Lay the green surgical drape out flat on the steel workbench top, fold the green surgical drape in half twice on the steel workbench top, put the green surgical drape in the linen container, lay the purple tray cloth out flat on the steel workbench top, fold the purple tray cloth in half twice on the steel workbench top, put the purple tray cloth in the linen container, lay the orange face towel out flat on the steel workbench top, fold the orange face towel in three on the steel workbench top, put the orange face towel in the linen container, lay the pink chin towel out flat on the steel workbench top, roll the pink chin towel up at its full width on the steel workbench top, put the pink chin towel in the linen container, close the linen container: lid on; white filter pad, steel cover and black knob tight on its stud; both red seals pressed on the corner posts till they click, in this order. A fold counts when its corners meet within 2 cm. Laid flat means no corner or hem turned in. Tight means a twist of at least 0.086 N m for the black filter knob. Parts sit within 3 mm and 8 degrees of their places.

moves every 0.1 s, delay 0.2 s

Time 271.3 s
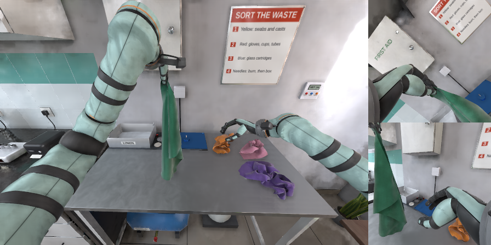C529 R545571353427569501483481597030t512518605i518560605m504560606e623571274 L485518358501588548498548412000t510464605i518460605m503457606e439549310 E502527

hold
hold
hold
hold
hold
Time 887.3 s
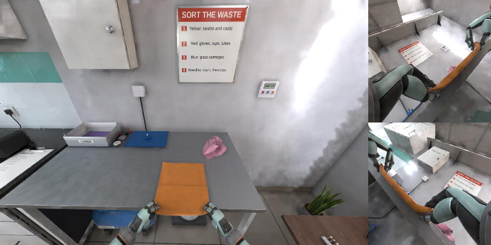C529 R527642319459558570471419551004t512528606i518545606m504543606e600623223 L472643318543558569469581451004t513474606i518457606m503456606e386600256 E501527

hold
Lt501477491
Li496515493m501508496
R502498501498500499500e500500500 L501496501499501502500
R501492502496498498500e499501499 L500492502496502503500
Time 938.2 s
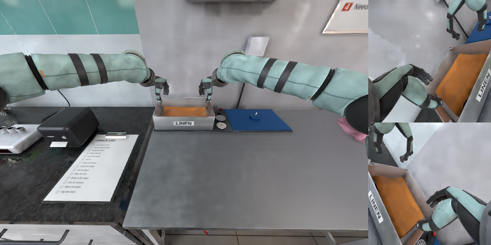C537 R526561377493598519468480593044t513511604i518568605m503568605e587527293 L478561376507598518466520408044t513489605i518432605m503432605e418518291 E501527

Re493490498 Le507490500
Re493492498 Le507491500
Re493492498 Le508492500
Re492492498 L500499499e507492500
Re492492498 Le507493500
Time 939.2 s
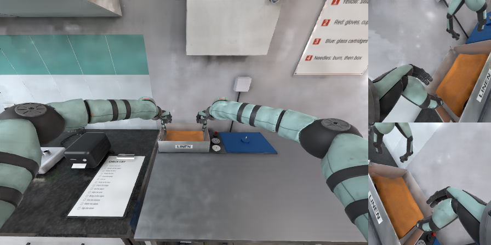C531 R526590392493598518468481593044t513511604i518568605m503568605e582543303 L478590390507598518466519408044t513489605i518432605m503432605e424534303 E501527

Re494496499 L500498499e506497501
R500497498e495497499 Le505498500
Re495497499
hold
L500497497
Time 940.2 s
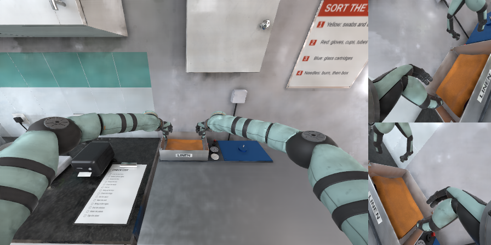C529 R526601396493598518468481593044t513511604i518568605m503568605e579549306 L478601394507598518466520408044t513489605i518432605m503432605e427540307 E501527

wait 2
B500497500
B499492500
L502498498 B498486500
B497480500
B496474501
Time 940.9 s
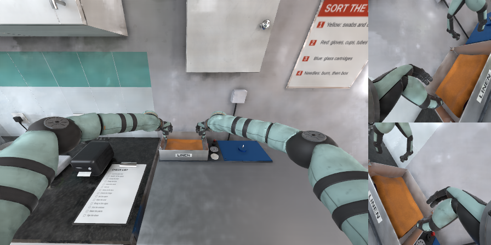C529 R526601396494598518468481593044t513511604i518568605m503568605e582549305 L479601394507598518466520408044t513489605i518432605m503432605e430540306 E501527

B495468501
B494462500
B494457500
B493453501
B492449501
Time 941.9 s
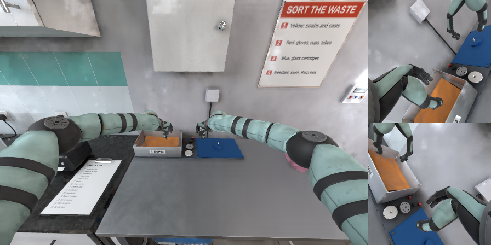C529 R526601396494598518468481593044t513511604i518568605m503568605e580549306 L479601394507598518466520408044t513489605i518432605m503432605e428540307 E501527

B490431501
B490429501
B490429501
B489429501
B489430501
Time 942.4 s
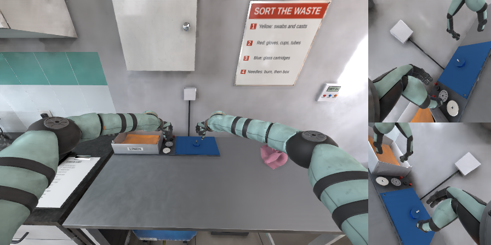C529 R526601396493598518468481593044t513511604i518568605m503568605e583549305 L478601394507598518466520408044t513489605i518432605m503432605e431540306 E501527

B490430501
B491432501
B491434501
B490437501
B491440501
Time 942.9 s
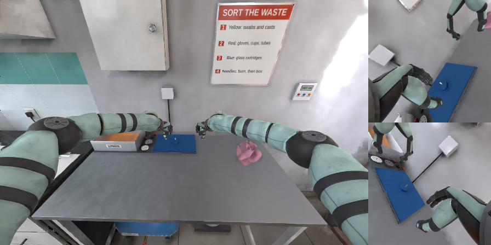C529 R526600396493598518468480593044t513511604i518568605m503568605e579549306 L478600395507598518466520408044t513489605i518432605m503432605e427540307 E501527

B492443500
B492447500
B493452501
B494457501
B494462500
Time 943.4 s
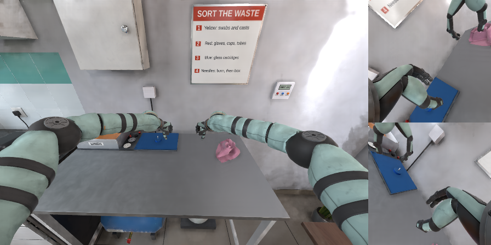C529 R526601396493598518468480593044t513511604i518568605m503568605e578549306 L478601395507598518466520408044t513489605i518432605m503432605e426540307 E501527

B495467500
B496472501
B497479501
B498485500
B499491500
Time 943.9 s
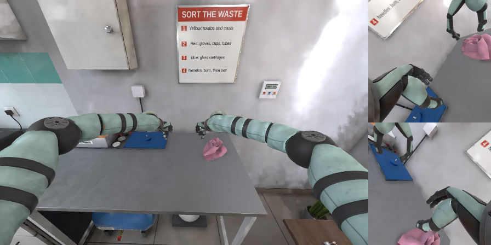C529 R525601396493598518468480593044t513511604i518568605m503568605e578549306 L478601395507598518466520408044t513489605i518432605m503432605e426540307 E501527

hold
hold
hold
hold
hold
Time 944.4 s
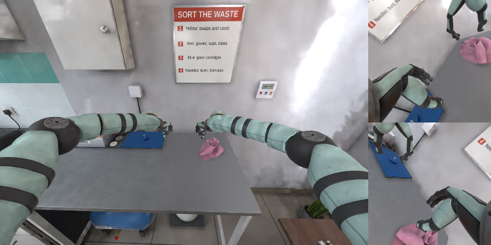C529 R526601396493598518468481593044t513511604i518568605m503568605e579549306 L478601394507598518466520408044t513489605i518432605m503432605e427540307 E501527

R502499498 Li500501500m500501500
R505505499502500501500 L500500495501500500500
R508513500505500502500t500501500 L498503492502501499500t500498500i500502500m500502500
R512522502509500503500i500499500m500499500 L497505488503502499500t500495500i500503500
R516529503512500504500i500499500m500500501 L497508484504502498500t500498500i500502500m500502500
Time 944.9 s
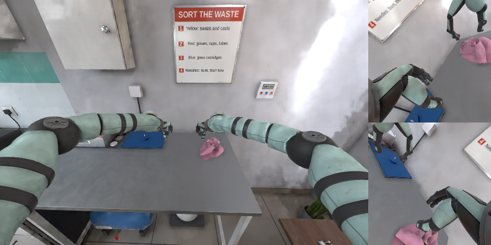C529 R526602396493598519468479592044t513511604i518568605m503568605e580550306 L478601394507598519466520408043t513489605i518433605m503433605e426540307 E501527

R517531502513500505500t500505500i500497500m500499500 L498510482505502498500t500497500i500502500
R515530501514500505500t500501500i500499500m500498500 L499510481505503498500t500492498i500506499m500504499
R513528501514500505500t500504500i500497500 L500510481505503498500t500499500i500501500m500501500
R511527502513500505500t500499500i500500499 L499512481505503498500t500494499i500504500m500503500
R509525502511501504500i500500499 L499513480506503497500t500502501i500500501
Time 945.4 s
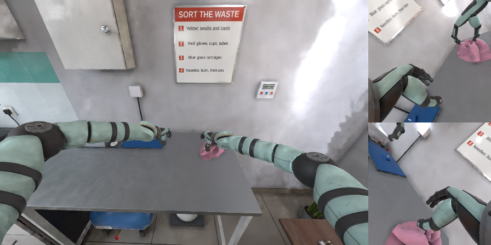C529 R534617399486591539470458586040t513514604i518566605m503567605e588567302 L477606387511596526463529412036t513484604i518437605m503435605e417543304 E501527

R508523501509501503500i500501500 L501514478506504497500t500497500i500502500m500501500
R507520501507500502500 L503516477506505496500t500501500i500500501m500501500
R506518501506500501500 L504515478507505496500i500501500
R504517500505501501500 L504510483506505497500t500501500m500501500
R502515499504501501500 L502505491505504497500m500501500e494515494
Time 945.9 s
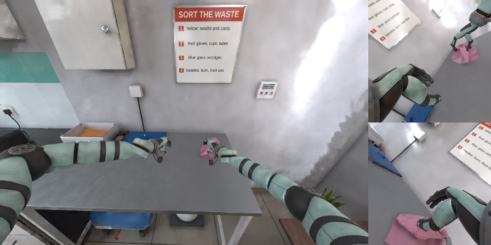C529 R539630401480581555473442577040t513513604i518566605m503566605e586590294 L478614376518592536459540418030t513481604i518439605m503438605e406558299 E501527

R501512498 L501502496
R500510498
R500506498
R501503498
hold
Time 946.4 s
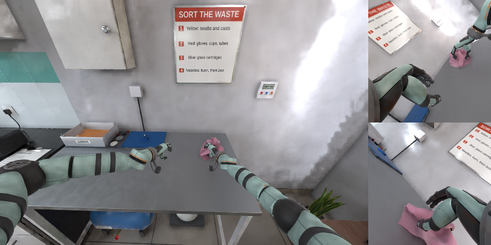C529 R540639401479578559474437574040t512513604i518566605m503566605e578600291 L479617372523588541457548423030t513482604i518440605m503439605e402565296 E501527

hold
R500499499t500498500
hold
Rt500497500
Rt500496501
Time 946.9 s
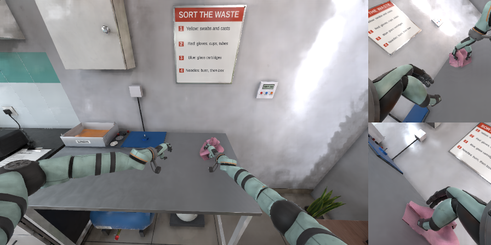C529 R540640401479578559475437574038t513515604i518566605m503566605e577600291 L479617372524588541457548423030t513482604i518440605m503439605e402565296 E501527

hold
Rt501495501
hold
L501499500
Rt501494500
hold
hold
R500498499t500493500
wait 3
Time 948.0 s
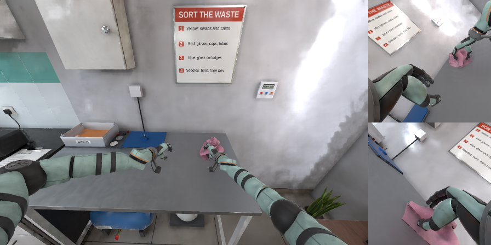C529 R540640401479578559475437574040t513514604i518566605m503566605e577600291 L479617372524588541457548423030t513482604i518440605m503439605e402565296 E501527

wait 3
R500498497
R499499494500499501500
R498499490t501495501
R496499485500499500500
R495499482500498500500
R494499482500498500500
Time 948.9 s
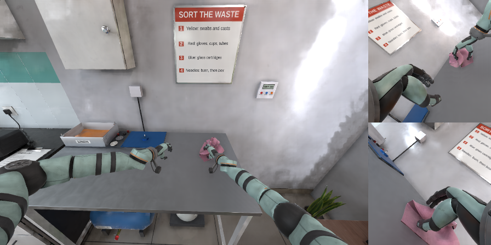C529 R539639399478578559474437574041t513512605i518566605m503566605e579601290 L479617372524588541457548423030t513482604i518440605m503439605e402565296 E501527

R495499482500498500500
R494499482500498500500
R495500482500498500500
R495500482500498500500t500497499
R495499482500498501500
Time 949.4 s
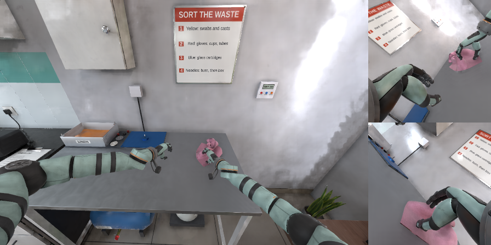C529 R536639389477578558472437573042t513512605i518566605m503566605e587604284 L479617372524588541457548423030t513482604i518440605m503439605e402565296 E501527

R496499482500498501500
R496499482500498500500
R496500481500498500500t500498500
R496499481500497500500t500498500
R497499482500497500500
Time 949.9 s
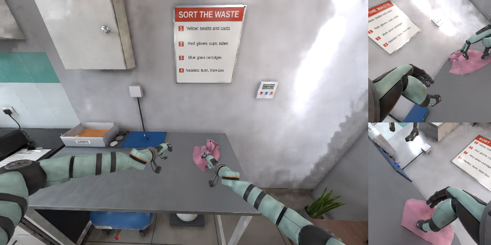C529 R533639380475578557469438572042t513511604i518566605m503566605e592607278 L479617372524588541457548423030t513482604i518440605m503439605e402565296 E501527

R497500482t500502500i500498500m500499500
R497500482500497501500t500507500i500496500m500498500
R497499482t500501500i500499500m501500500
R497499482501497500500i500501500m500501500
R497499482500497500500m500501500
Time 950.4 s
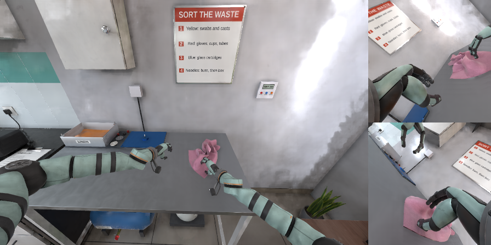C529 R531639369472578556466437570036t513515604i518563605m503564605e597610271 L479617372524588541457547423030t513482604i518440605m503439605e402565296 E501527

R497499482500497500500
R497500482500497500500
R498500482500497500500
R498501481500497500500t500500501m500499500
R499500482500497500500
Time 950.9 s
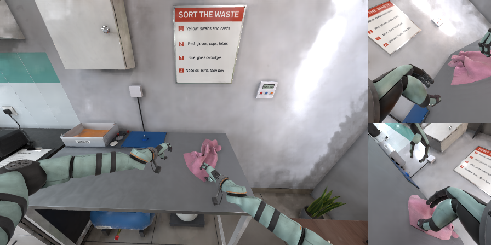C529 R530640360469578554462437568038t513515604i518565605m503565605e601611265 L479617372524588541457548423030t513482604i518440605m503439605e402565296 E501527

R499499482500497500500i500499500
R499499482500497500500
R501500483500497500500t500497500
R502500482500497500500
R502500482499497500500
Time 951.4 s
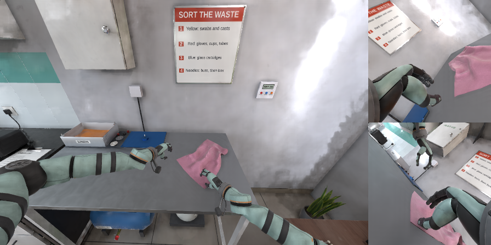C529 R529640350466578553458437566035t512517605i518564605m503565605e606611260 L479617372524588541457548423030t513482604i518440605m503439605e402565297 E501527

R503499483499498500500t500495500
R503499483499498500500m500499500
R504500482500497500500t501495500
R504500485500497500500
R503500489t501495501
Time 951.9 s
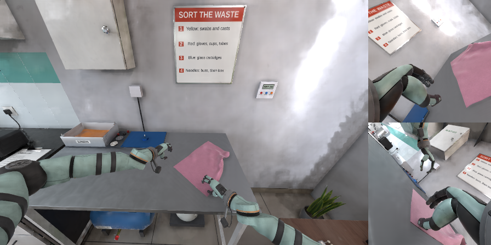C529 R531640341464579550455438564035t512516604i518564605m504564605e611610254 L479617373524588541457548423030t513482604i518440605m503439605e402565297 E501527

R501499493
hold
Rt500495501
hold
Rt500494500
L503500499501502500500
L508504500501504499500
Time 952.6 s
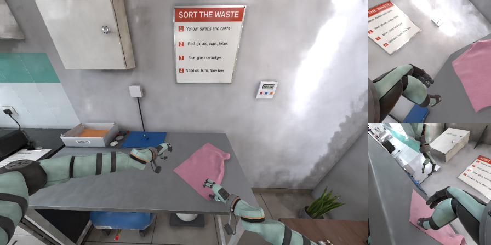C529 R531640338463579549454438564035t513516605i518564605m504564605e612610252 L479617373523588541457547423030t513482604i518440605m503439605e402565297 E501527

L514509502502507498500t500499500m500501500
L522513503503511498500
L524516504504513497500t500498500i500502500
Rt500494501 L522517503504514497500t500499500i500501500
L518518501504512497500t500498500i500502500
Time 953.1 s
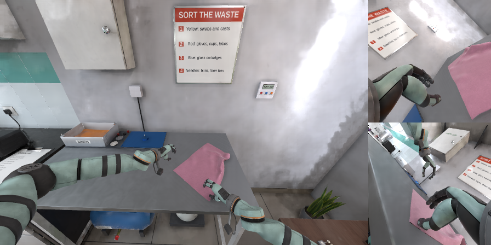C529 R531640338463579549454438564036t513515604i518564605m504564605e613610252 L487622374531586541448551432029t513481604i518440605m503440605e408574298 E501527

L514518501503510498500t500500501i500499500
L512518501501507499500t500499500i501500500m500501500
L510518500500504499500t499500500i500499500
L507517499501502500500t500499500i500501500
Rt500493500 L504515499501502500500
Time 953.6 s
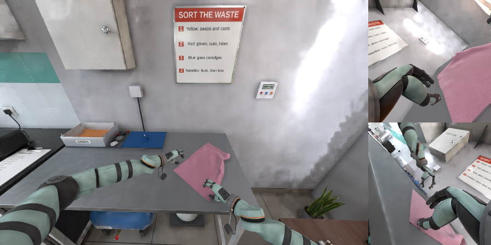C529 R531640338463579549454438564036t513515605i518564605m504564605e613609252 L496633376542583537438556445027t513480605i518441605m503440605e417586298 E501527

L502512499
L500510499
L499507499
L500504499t500501500
L500501499
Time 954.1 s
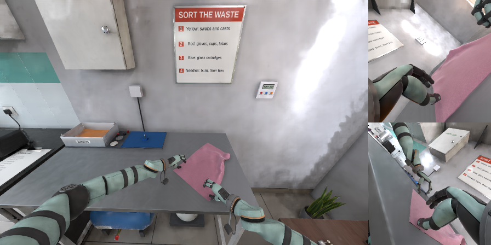C529 R531640338463579549454438564036t513515605i518564605m504564605e612609252 L498640376543582537437557447025t513479605i518442605m503441605e421591296 E501527

L500500499
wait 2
Lt500503500
hold
Lt500504500
hold
R500499500 Lt500504501
Lt500505501
R500500500
hold
Lt500505501
R500500499500499500500t499495500 L498499498
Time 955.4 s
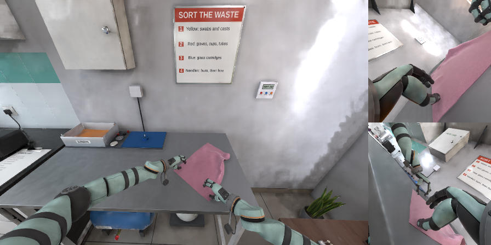C529 R531640338463579549454438564037t513514605i518564605m504564605e612609252 L498642376543582537437557447025t513479604i518442605m503441605e421592296 E501527

R500499499 L496499495500498500500
R500499499500498499500 L493500492500497500500t500505501
R500500499500498499500 L492499490500496500500t500506501
R499500499500498500500t500496500 L491499489500496500500
R499500499500497500500t500496500 L491499488500496500500
R500499499500497500500 L491499488500496500500
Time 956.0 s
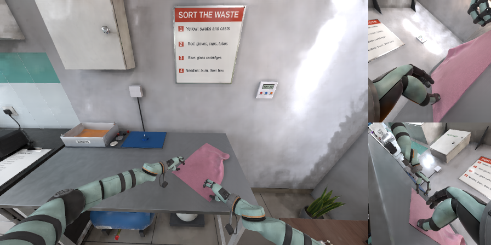C529 R531640337462579548452439563038t512514604i518564605m504564605e614608253 L495642372541583539440556444026t513480604i518442605m503441605e416593293 E501527

R500499499500498500500t501497500 L491499488500496500500
R500500499500498500500 L491499488500496500500
R500500499500497500500 L492499488500496500500
R500499499500497500500t501497501 L492500488500495500500
R500499499500498500500t501497501 L493499487500495499500
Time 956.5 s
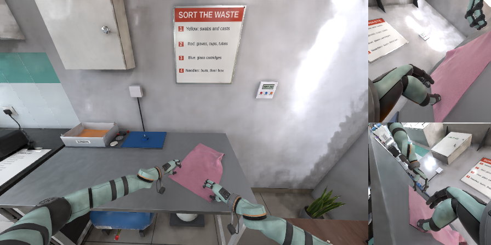C529 R531640337460579546449439560037t512514604i518564605m504564605e615605255 L491641366538583542444556439027t513481605i518442605m503441605e409596288 E501527

R500499498500498500500 L493499487500496499500
R499500498500498500500t500498500 L493499487500496500500t500503500
R499500499500498500500 L493499486500496500500
R500499499500497500500 L494499487500496500500
R500499498500497500500 L494499487500496500500t500502500
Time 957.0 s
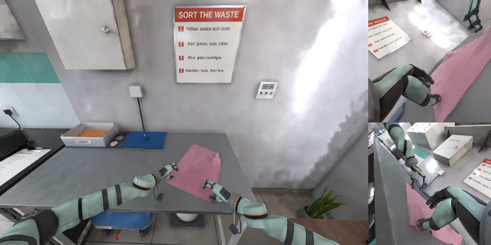C529 R531640336458579544446439558037t513514605i518564605m504564605e616604256 L487641360535583544449556435027t513481605i518442605m503441605e405598283 E501527

R500499498500498500500 L495499486500496500500t500501500
R500499498500498500500 L495499486501496500500
R500499498500497500500 L495499486501496500500
Rt500498501 L496499486500496500500t500501500
R500500499500498500500 L496499486500495500500t500500501
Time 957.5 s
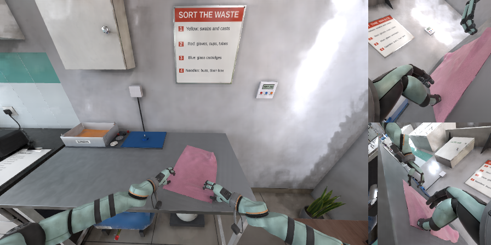C529 R531640335456579542443439556037t513515604i518564605m504564605e618601258 L484641352531583547455556431027t513481604i518442605m503441605e401603274 E501527

R500500498500497500500 L496499486500495500500
R500499498 L497499487500496500500
R500499498500498500500 L497500487500496500500
R500500498500497500500 L497500486500496500500t500500499
L498499485500496500500
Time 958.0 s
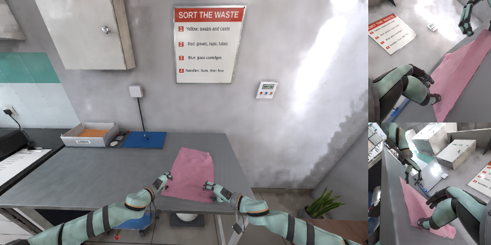C529 R531640335454580540441439553036t513516605i518564605m504564605e618599259 L482641345526583549461556427026t513480605i518442605m503441605e399607267 E501527

R500499498500498500500t500496500 L498499486501496500500
L498499489501497500500
R500500499500499500500 L499499493500498500500
Rt501496499 L500500496
hold
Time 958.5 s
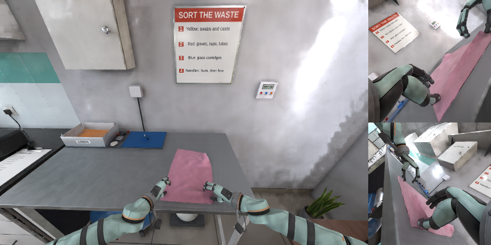C529 R531640334453580538439439551036t513515605i518564605m504564605e619598260 L480641339523583552465557425026t513480604i518442605m503441605e399611262 E501527

R499499499
hold
Rt500497501 Lt500501501
R500496500501502500500t500503501i500497500m500499500
R500493500500504500500t500501501i500498500m500498500
R499491501500508500500t500503500m500499500
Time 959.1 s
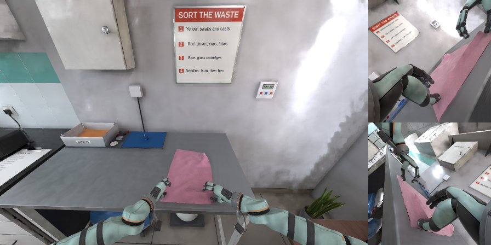C529 R531640334453580538439440551037t513514604i518564605m504564605e619598260 L480642338523583551466556425025t513479604i518442605m503441605e399611261 E501527

R498492503500511499500t500508498i500495499m500497499 Lt500502500
R497495506499513498500t500502500i500499500m500499500
R496499507498513498500t500506499i500496499m500498499 Lt500503500
R495502506498511499500t500499501i500500501m500499501
R496503503499509499500t500502500i500499500m500499500
